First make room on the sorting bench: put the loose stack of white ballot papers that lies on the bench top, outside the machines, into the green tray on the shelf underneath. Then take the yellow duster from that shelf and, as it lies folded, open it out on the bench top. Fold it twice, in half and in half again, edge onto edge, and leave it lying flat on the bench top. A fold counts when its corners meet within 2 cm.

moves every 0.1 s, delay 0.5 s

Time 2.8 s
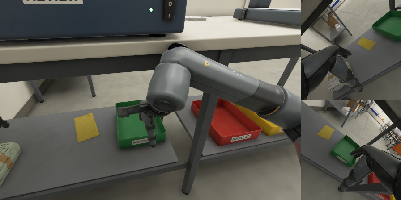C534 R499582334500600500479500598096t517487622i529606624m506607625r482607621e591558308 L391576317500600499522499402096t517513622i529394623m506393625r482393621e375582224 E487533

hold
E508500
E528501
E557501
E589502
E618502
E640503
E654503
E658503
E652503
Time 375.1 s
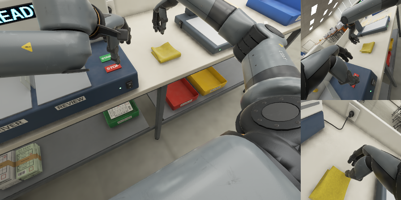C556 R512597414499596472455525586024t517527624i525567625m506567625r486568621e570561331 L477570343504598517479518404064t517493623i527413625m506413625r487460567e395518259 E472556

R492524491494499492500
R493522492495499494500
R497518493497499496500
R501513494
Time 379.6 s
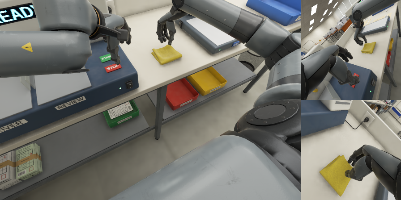C556 R520600398506599485432515571024t517527624i525567625m506567625r486568621e588561320 L477570343504598517479518404064t517493623i527413625m506413625r487460567e395519259 E472556

R514502497503483507500
R514503497501482508500
R515504497501482508500
R515504498502483507500
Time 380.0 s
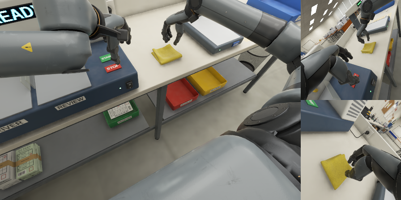C556 R525599397498600500417498555024t517527624i525567625m506567625r486568621e597559313 L477570343504598517479518404064t517493623i527413625m506413625r487460567e395519259 E472556

R515504498502483507500
R515504498501482508500
R515505497501482508500
R513504498501484507500
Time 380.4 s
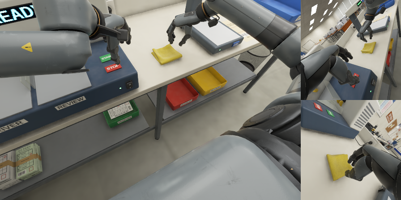C556 R531600395486599503406485532024t517527624i525567625m506567625r486568621e599562309 L477570343504598517479518404064t517493623i527413625m506413625r487460567e395519259 E472556

R508503499501490504500
hold
hold
R500499499
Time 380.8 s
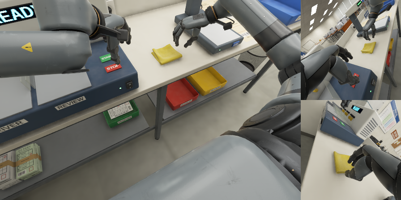C556 R537602394474596500404474506024t517527624i525567625m506567625r486568621e597567311 L477570343504598517479518404064t517493623i527413625m506413625r487460567e395519259 E472556

hold
R500500502500501500500
R497498511500505505500
R494496520500510510500
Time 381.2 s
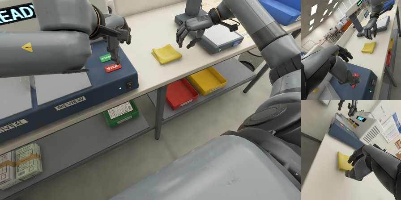C556 R540603394468595498405468494024t517527624i525567625m506567625r486568621e593570313 L477570343504598517479518404064t517493623i527413625m506413625r487460567e395519259 E472556

R492496525501512512500
R492496526501512512500
R492496525501512512500e492506504
R492496523501512511500
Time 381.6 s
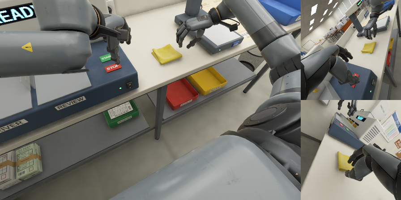C556 R540602394468595499405468495024t517527624i525567625m506567625r486568621e593570313 L477570343504598517479518404064t517493623i527413625m506413625r487460567e395519259 E472556

R495497514501508507500
hold
hold
hold
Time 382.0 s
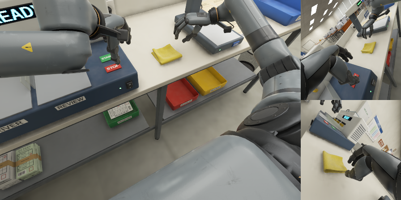C556 R536600405452587506413452511024t517527624i525567625m506567625r486568621e589573315 L477570343504598517479518404064t517493623i527413625m506413625r487460567e395518259 E472556

R493499499497505495500
R486499498494510490500
R484498497492511488500
R484498497492511488500
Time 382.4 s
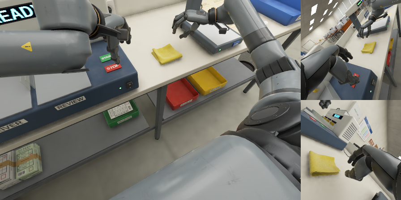C556 R534599411446583512419444518024t517527624i525567625m506567625r486568621e587575316 L477570343504598517479518404064t517493623i527413625m506413625r487460567e395518259 E472556

R484497498492512488500
R484498498492512488500
R484498498493511488500
R484499497493511488500
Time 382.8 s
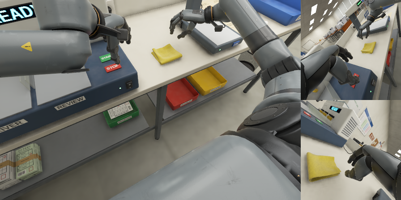C556 R531599410455589511416454529024t517527624i525567625m506567625r486568621e590573315 L477570343504598517479518404064t517493623i527413625m506413625r487460567e395518259 E472556

R484499498492511488500
R484499498492512488500
R484498499493512488500
R485499498493511488500
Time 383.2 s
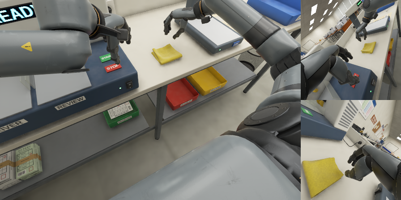C556 R524599409473596505416474548024t517527624i525567625m506567625r486568621e593566315 L477570343504598517479518404064t517493623i527413625m506413625r487460567e395518259 E472556

R485503497492511488500
R485507496492512488500
R485508496493512488500
R485508496493511488500
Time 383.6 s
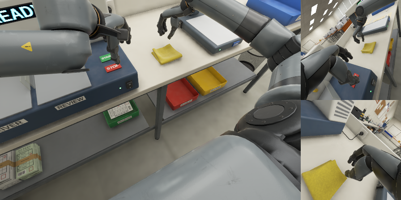C556 R518598408491600497423495564024t517527624i525567625m506567625r486568621e589561319 L477570343504598517479518404064t517493623i527413625m506413625r487460567e395518259 E472556

R485509496492511488500
R486510496493510489500
R490511496495508491500
R495512496497505495500
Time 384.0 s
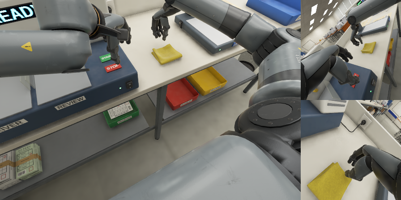C556 R512600406507599485437516576024t517527624i525567625m506567625r486568621e581560325 L477570343504598517479518404064t517493623i527413625m506413625r487460567e395518259 E472556

R500513496499502498500
R502512496
R503508495e507499498
R503503493
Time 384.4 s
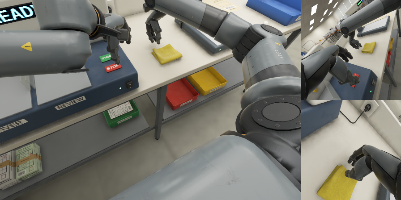C556 R507604404520594472454534582024t517527624i525567625m506567625r486568621e570561331 L477570343504598517479518404064t517493623i527413625m506413625r487460567e395518259 E472556

R502500493
R502500494
R502499495
R501500495
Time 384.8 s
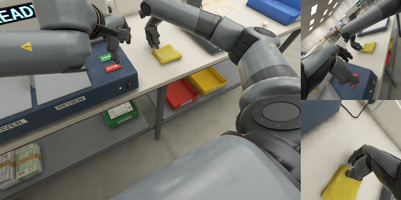C556 R507610403522593469457537582024t517527624i525567625m506567625r486568621e567562331 L477570343504598517479518404064t517493623i527413625m506413625r487460567e395518259 E472556

R501500494
R501499495
R501499497
hold
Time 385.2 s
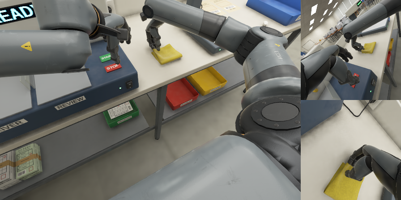C556 R508610400522593470457537582024t517527624i525567625m506567625r486568621e571562330 L477570343504598517479518404064t517493623i527413625m506413625r487460567e395518259 E472556

hold
hold
R499499502
R498497504
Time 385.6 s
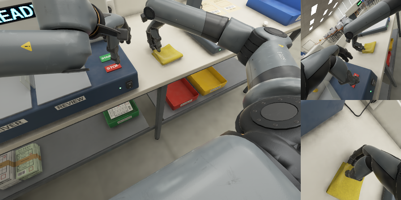C556 R508610398522593470457537582024t517527624i525567625m506567625r486568621e573562329 L477570343504598517479518404064t517493623i527413625m506413625r487460567e395518259 E472556

R499493505501500502500
R500487506502501505500
R502482507503502507500
R502480508503502508500
R503480508503502508500
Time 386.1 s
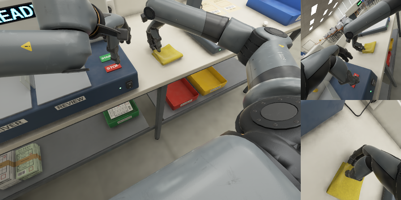C556 R508610398522593469457537582024t517527624i525567625m506567625r486568621e573562329 L477570343504598517479518404064t517493623i527413625m506413625r487460567e395518259 E472556

R503480508503502508500
R501488504
hold
hold
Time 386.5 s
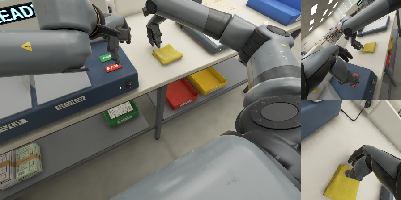C556 R508605401515595472456532584024t517527624i525567625m506567625r486568621e574560329 L477570343504598517479518404064t517493623i527413625m506413625r487460567e395518259 E472556

R500500500
R502500499501500500500t500497500i500502500m500502500r500502500
R508501496502499501500t500492500i501508500m500508500r499508500
R515502493504499501500t500486500i501513500m500513500r499513500
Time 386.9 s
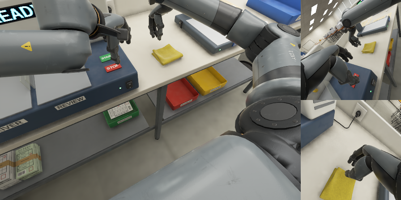C556 R508597404505597475455525586024t517527624i525567625m506567625r486568621e576559328 L477570343504598517479518404064t517493623i527413625m506413625r487460567e395518259 E472556

R518502492505499500500t500483500i502516500m500516500r499516500
R518503492505499500500t500485500i501515500m500515500r499514500
R517505492504499501500
R516506492504498501500
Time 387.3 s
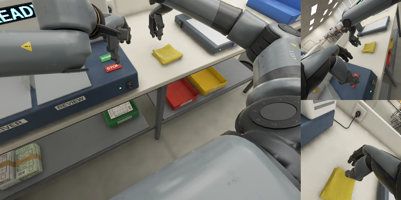C556 R509597404505597476455524586027t517525624i525568625m506569625r485569621e577559328 L477570343504598517479518404064t517493623i527413625m506413625r487460567e395518259 E472556

R516508493504498501500i500501500
R515511493504499500500t500499500
R513513493504499500500
R511513493503499501500
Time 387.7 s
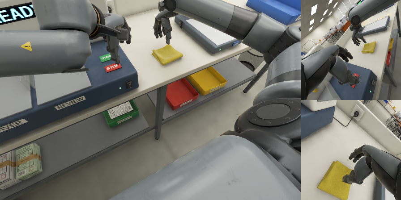C556 R516599401505598483454517587063t517507624i527587625m506587625r484587621e586557323 L477570343504598517479518404064t517493623i527413625m506413625r487460567e395518259 E472556

R507508496502500501500
R503503499501500500500
hold
hold
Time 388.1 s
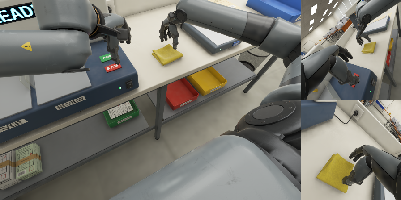C556 R523603398505599490451511587069t517504624i527589625m506590625r484589621e594555316 L477570343504598517479518404064t517493623i527413625m506413625r487460567e395518259 E472556

R500505500
R500509500501500500500
R500511500502500501500
R500510500502500501500
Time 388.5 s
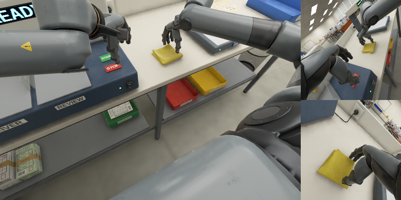C556 R525606397504600493451508587069t517504624i527589625m506590625r484589621e598554313 L477570343504598517479518404064t517493623i527413625m506413625r487460567e395518259 E472556

R500508499502500502500
R500507498503500502500
R501506499505500503500
R501506499505500503500e505496495
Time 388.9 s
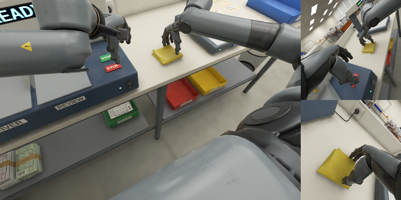C556 R525608397504600494451507587069t517504624i527589625m506590625r484589621e598555313 L477570343504598517479518404064t517493623i527413625m506413625r487460567e395518259 E472556

R501504499503500502500
hold
hold
R500498500496500497500
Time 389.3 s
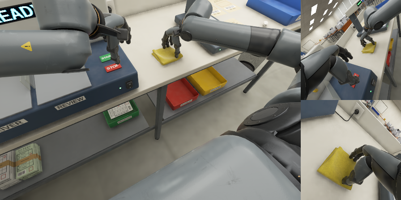C556 R525612397501600498450502587069t517504624i527589625m506590625r484589621e599556311 L477570343504598517479518404064t517493623i527413625m506413625r487460567e395518259 E472556

R500492501493500495500
R499485501493500497500
R499479501
R500476501501499500500
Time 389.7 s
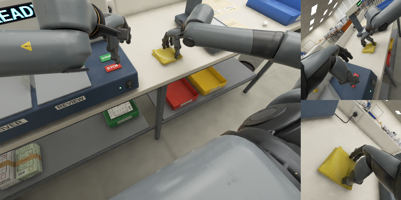C556 R526612397499600502450497587069t517504624i527589625m506590624r484589621e601554309 L477570343504598517479518404064t517493623i527413625m506413625r487460567e395518259 E472556

R501477502503496503500
R504485505505492506500
R506494507506488508500
R507498508507486509500
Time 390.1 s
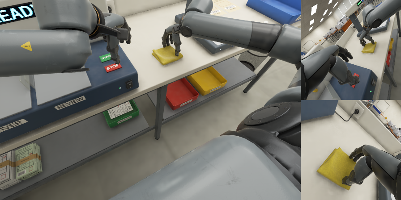C556 R526608396503600494451506587069t517504624i527589625m506590625r484589621e598554312 L477570343504598517479518404064t517493623i527413625m506413625r487460567e395518258 E472556

R507498508507485510500
R507498508507485510500
R507498509506485510500
R507499509506485509500
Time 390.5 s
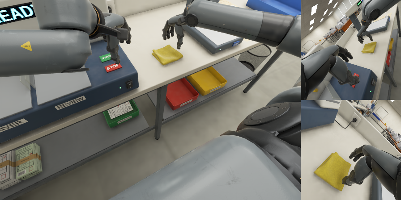C556 R526600398497600500443499582069t517504624i527589625m506590625r484589621e600550310 L477570343504598517479518404064t517493623i527413625m506413625r487460567e395518259 E472556

R506499508507485509500
R506499508507485509500
R507498509506485509500
R507499509506486509500
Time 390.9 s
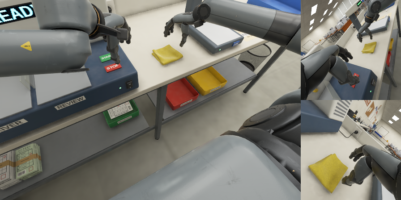C556 R529599402482598508428481566069t517504624i527589625m506590625r484589621e602549308 L477570343504598517479518404064t517493623i527413625m506413625r487460567e395518259 E472556

R506499509507486509500
R506499509507485509500
R506499509506486508500
R503500506504491505500
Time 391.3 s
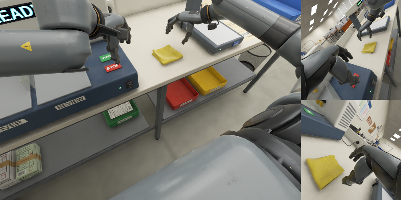C556 R531599406467594512419465546069t517504624i527589625m506590625r484589621e601559308 L477570343504598517479518404064t517493623i527413625m506413625r487460567e395518259 E472556

hold
hold
hold
hold
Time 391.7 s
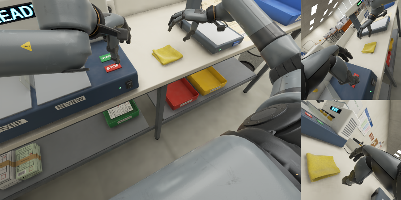C556 R534598410451587512417450524069t517504624i527589625m506590625r484589621e593570313 L477570343504598517479518404064t517493623i527413625m506413625r487460567e395518259 E472556

R503487488499503498500t500496500i500503500m500503500r500504500 L495496488500499500500t500503500i500498500m500497500
R507474475499505495500t500491500i501509500m500509500r499510500 L491491476500498500500t500508500i501492500m500492500
R510469465499506494500t500486499i501513500m500514500r499514500e540471468 L489488469500497500500t500513500i501488500m500487500
R510473463498506495500i501511500m500512500e536465466 L489488468500497500500m500490500
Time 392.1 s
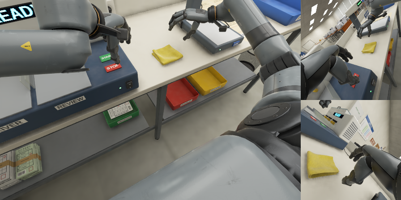C556 R534598411448585511417447518069t517504624i527589625m506590625r484589621e589571317 L477570343504598517479518404064t517493623i527413625m506413625r487460567e395518259 E472556

R511482463497507495500t500494499r499506500e532469462 L489490471500497500500
R511488464498506496500e525485463 L490492475499497500500
R508492474498504497500i500501500e516496472 L493494482
R506495485499503498500 L496496489500499501500
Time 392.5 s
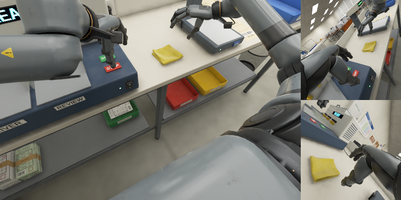C556 R536591404453587513416451523082t517498624i528596625m506596625r483596621e596568311 L474568336504598517481518404074t517498623i528408625m506408625r487460567e392517254 E472556

R504498492 L498498494
R504499493499501499500 L498499495
R504497492499501499500 L497498494499499500500
R504496491499502499500 L498498493
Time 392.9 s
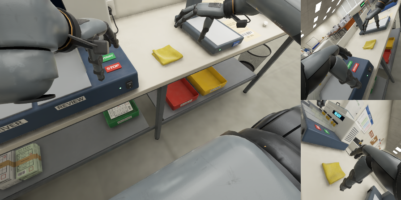C556 R540584389461591515415458532096t517489623i529604624m506605625r482605621e610556295 L470564325503598518485518403090t517507623i528401625m506400625r487460567e387515244 E472556

R503497491 L504501493500502502500e494525511
R503498492499502499500 L506501494e489562526
R503498492499502498500 L496496496500499499500e489584525
R507495481499503497500 L489494498500497498500e495563513
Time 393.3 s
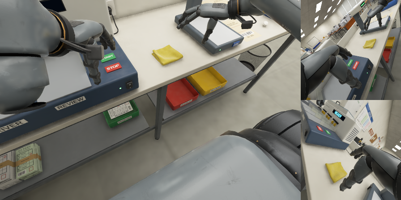C556 R542583384463592515415460535096t517489622i529604624m506605625r482605621e613556289 L469563321502598518486518403090t517507623i528401625m506400625r487460567e386514241 E472556

R511490469499505496500 Le500527505
R510491474499505497500
R505496489
L500502501500499500500
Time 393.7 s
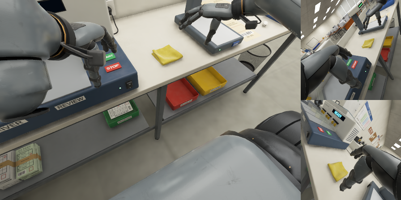C556 R544581381465592515416461538096t517489622i529604624m506605625r482605621e614556285 L470562319501598517484517403090t517507623i528401625m506400625r487460567e383525245 E472556

L499501502
hold
hold
hold
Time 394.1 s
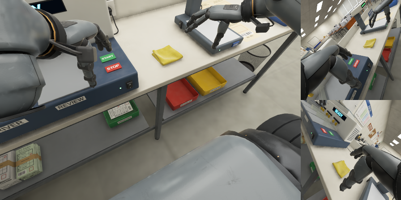C556 R547579371470594517417465544096t517489622i529604624m506605625r482605621e617558276 L467561318502598518487518402090t517507623i528401625m506400625r487460567e382542249 E472556

R500500500
R500500499
hold
hold
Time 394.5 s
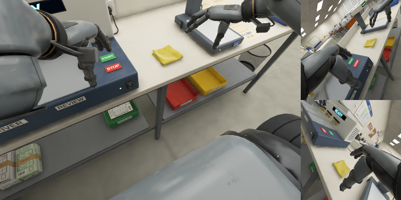C556 R547579371470594516417466544096t517489622i529604624m506605625r482605621e618558275 L467562318502598518488518402090t517507623i528401625m506400625r487460567e382542249 E472556

hold
hold
hold
hold
